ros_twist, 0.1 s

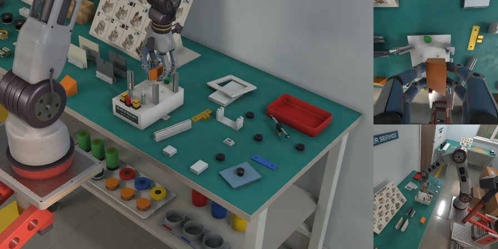R 763 5 145, -1 8 -100, -1 -100 -8, 31, tips 18 -23 146, 18 24 146, -18 24 146, -18 -23 146. Base. Camera -389 -1053 1100, 62 51 -59, 64 -76 2

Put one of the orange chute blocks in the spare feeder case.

twist: {linear: {x: 0.000, y: -0.003, z: -0.043}, angular: {x: 0.00, y: 0.00, z: 0.00}}
gripper: {position: 0.017}
thumb: {thumb_x: 0.000, thumb_y: 0.000, thumb_z: 0.000}
index: {index_x: 0.000, index_y: 0.000, index_z: 0.000}
middle: {middle_x: 0.000, middle_y: 0.000, middle_z: 0.000}
ring: {ring_x: 0.000, ring_y: 0.000, ring_z: 0.000}
cmd_vel: {linear: {x: 0.000, y: 0.000}, angular: {z: 0.00}}
